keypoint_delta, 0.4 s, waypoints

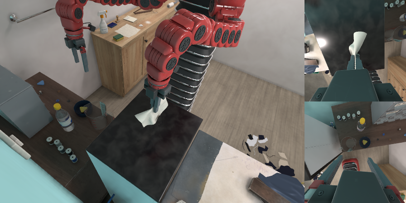R -290 538 644, -3 100 -9, -67 5 74, 80. L 47 518 392, 0 100 0, -79 1 61, 3. Camera 1102, 6 77 63, 100 -7 0

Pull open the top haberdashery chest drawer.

R373523623433481448512505490 L364510613493499502501499498
